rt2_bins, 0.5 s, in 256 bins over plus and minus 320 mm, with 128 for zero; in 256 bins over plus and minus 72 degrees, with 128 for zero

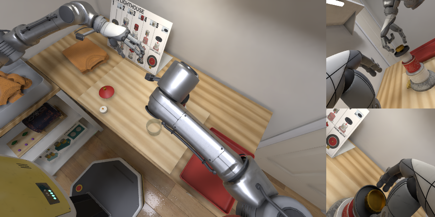R 623 -125 1047, -1 -1 -100, 99 17 -1, 56, tips 13 14 134, 25 87 135, 7 86 135, -11 44 69. L 646 157 1047, 14 -45 -88, -26 84 -47, 99, tips 9 7 133, 26 -109 135, 7 -109 135, -11 -43 71. Base. Camera 324 -247 1537, 36 24 -90, 60 -80 3

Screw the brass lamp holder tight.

0 128 127 128 128 128 223 118 128 128 128 128 128 128 128 128 128 128 127 129 128 128 128 128 128 128 11 128 128 128 128 128 128 128 128 128 128 128 128 128 128 128
